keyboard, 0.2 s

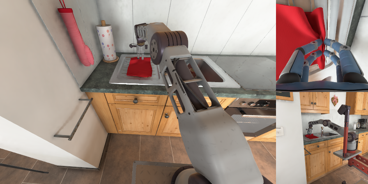R 24 365 833, 2 90 43, 5 -43 90, 2, tips 18 -6 146, 18 12 147, -18 11 147, -18 -7 146. Base. Camera 1260, 0 69 72, 100 0 0

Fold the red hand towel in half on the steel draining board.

> f1 w5 x2
